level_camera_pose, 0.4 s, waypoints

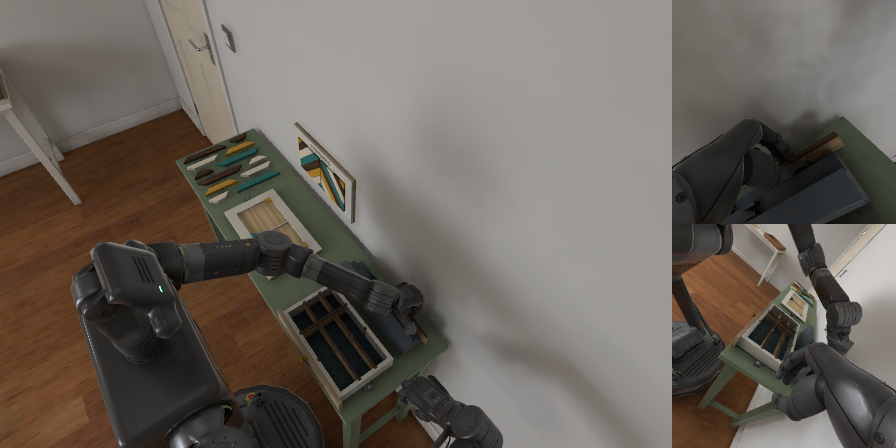R 159 1010 260, -6 99 8, -56 -10 82, 19, tips 15 30 124, 24 64 125, 6 64 126, -10 40 65, -21 39 59. L 191 1105 542, 3 100 3, -83 4 -56, 2, tips 15 -38 125, 24 -55 126, 7 -56 126, -10 -40 64, -21 -39 58. Base. Camera 1185, -2 78 62, 100 2 0
R540752315494599508444490582019t500500500i500500500m500500500r500500500l500500500 L548776385503600503417504444002t500500500i500500500m500500500r500500500l500500500 B500500500

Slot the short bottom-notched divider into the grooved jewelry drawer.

R540752315494600508444490582019 L548764385503600501417503444000t501492498i499504498m499503498r500500497l500500497
